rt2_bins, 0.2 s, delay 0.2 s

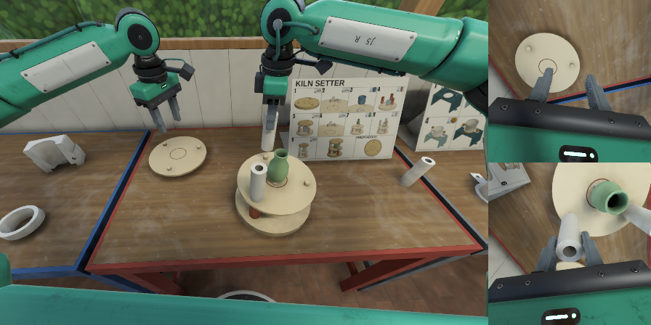R 543 -42 1078, 0 0 -100, -100 9 0, 36. L 554 238 1053, 0 0 -100, -93 36 0, 50. Base. Camera 136 5 1346, 68 4 -73, 6 -100 0

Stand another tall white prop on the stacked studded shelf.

0 128 128 115 128 128 128 255 128 128 128 128 128 128 138 128 128 128
